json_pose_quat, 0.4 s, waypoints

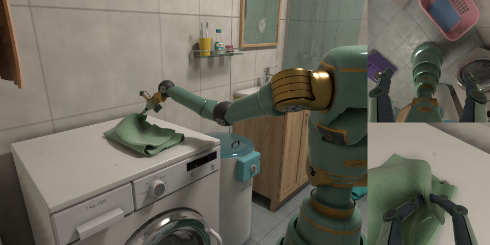R -284 -657 918, -18 -72 -67, -98 14 12, 2, tips 0 -9 95, 0 4 94. L 358 -4 1022, 0 0 -100, 0 -100 0, 83, tips 0 50 96, 0 -49 97. Camera 711 -394 1204, -95 -8 -30, -7 100 -3
{"right": {"position": [-0.284, -0.657, 0.918], "rotation": [0.339, 0.619, -0.673, 0.220], "gripper": 0.002, "thumb": [0.000, -0.009, 0.095], "index": [0.000, 0.004, 0.094]}, "left": {"position": [0.358, -0.004, 1.022], "rotation": [0.001, -1.000, 0.000, 0.001], "gripper": 0.083, "thumb": [0.000, 0.050, 0.096], "index": [0.000, -0.049, 0.097]}}

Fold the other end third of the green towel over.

{"right": {"position": [-0.291, -0.663, 0.921], "rotation": [0.382, 0.617, -0.663, 0.185], "gripper": 0.000, "thumb": [0.000, 0.015, 0.078], "index": [0.000, -0.025, 0.068]}, "left": {"position": [0.357, -0.004, 1.022]}}
